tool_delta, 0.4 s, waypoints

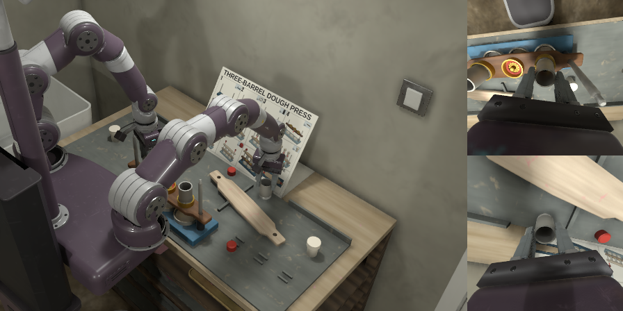R 153 1161 1220, 0 100 0, -95 0 31, 40. L -220 1053 1202, 0 100 0, -51 0 86, 40. Base. Camera 1226, 3 65 76, 100 -4 0

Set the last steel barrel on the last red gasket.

R500500500500500500496 L500499501500500594496 B501499500
